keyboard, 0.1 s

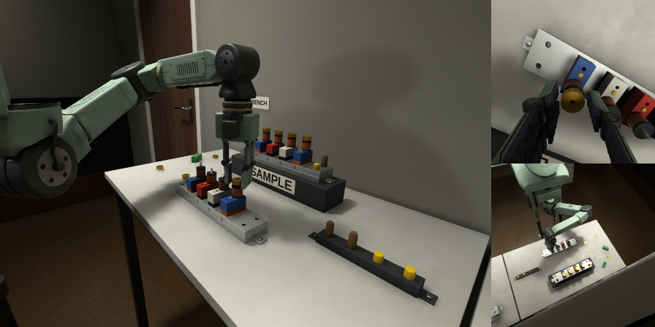R -16 208 526, 0 100 0, -94 0 35, 33. Base. Camera 1175, 0 32 95, 100 -1 0

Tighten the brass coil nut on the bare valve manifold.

> s1 q12
